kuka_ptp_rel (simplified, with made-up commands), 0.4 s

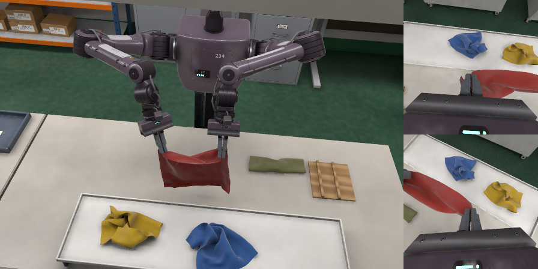R joints 122 54 -106 117 -63 6 -59, 522 -140 1119, 41 30 -86, 58 -81 0, 3. L joints 132 24 -114 114 -68 2 -2, 520 70 1118, 51 1 -86, 2 -100 0, 3. Torso joints 752. Base. Camera 1406 46 2130, -69 -4 -72, -9 100 3

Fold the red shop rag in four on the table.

R: PTP_REL {A1 -0.44, A2 0.45, A3 -2.43, A4 3.51, A5 0.15, A6 -1.51, A7 1.85}
R: GRIP(5.0)
L: PTP_REL {A1 -2.32, A2 0.12, A3 -0.07, A4 3.35, A5 0.47, A6 -1.20, A7 3.05}
L: GRIP(4.4)
